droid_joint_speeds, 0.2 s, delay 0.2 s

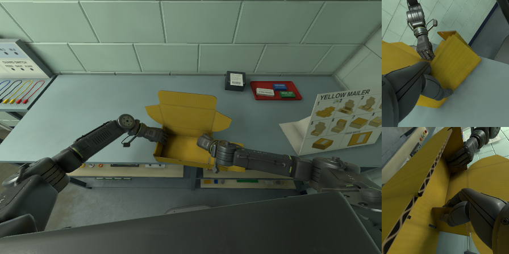R joints 25 46 -72 115 -5 -51 20, 426 -118 831, 45 -27 -85, 56 83 4, 0, tips 12 33 104, 18 43 106, 5 42 103, -10 40 101, -23 40 92. L joints 42 36 -67 76 106 -57 -98, 465 96 822, 13 -23 -96, 33 93 -18, 8, tips 13 -29 105, 18 -50 105, 3 -50 106, -11 -50 102, -23 -51 92. Torso joints 802. Base. Head -7 56. Camera 114 -10 1460, 55 -7 -83, -12 -99 0

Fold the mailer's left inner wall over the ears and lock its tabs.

[0.01, 0.02, 0.01, 0.10, 0.02, -0.08, -0.01, 1.00, 0.000, -0.011, -0.001, 0.001, 0.008, 0.000, 0.001, 0.004, 0.001, -0.001, 0.003, 0.000, 0.000, 0.007, 0.000, 0.00, 0.01, 0.00, 0.01, 0.00, 0.01, 0.00, 1.00, 0.010, -0.053, -0.043, -0.001, 0.030, -0.019, 0.002, 0.014, -0.008, 0.001, 0.008, -0.003, 0.005, 0.007, 0.000, 0.002, 0.000, 0.000, 0.00, 0.00, 0.00]
